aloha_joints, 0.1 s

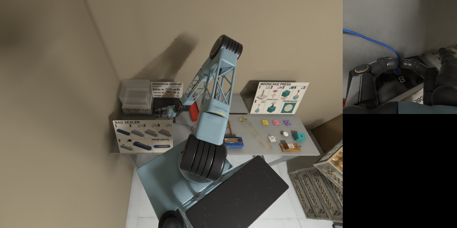R joints 51 73 22 119 -27 -21 -81, 586 -145 39, 45 27 -85, 37 81 45, 1, tips 0 -16 157, 30 103 172, 0 9 159, -30 103 172. Torso joints 808. Base. Head -32 57. Camera 0 166 1096, 46 -28 -84, -52 -85 0
[0.891, 1.276, 0.383, 2.084, -0.479, -0.372, -1.410, 0.01, 0.000, -0.016, 0.157, 0.030, 0.103, 0.172, 0.000, 0.009, 0.159, -0.030, 0.103, 0.172, 0.808, 0.000, 0.000, 0.000, -0.551, 1.000]

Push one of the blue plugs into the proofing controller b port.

[0.889, 1.276, 0.382, 2.085, -0.478, -0.376, -1.411, 0.15, 0.000, -0.025, 0.158, 0.030, 0.121, 0.160, 0.000, 0.024, 0.160, -0.030, 0.121, 0.160, 0.808, 0.000, 0.000, 0.000, -0.551, 1.000]
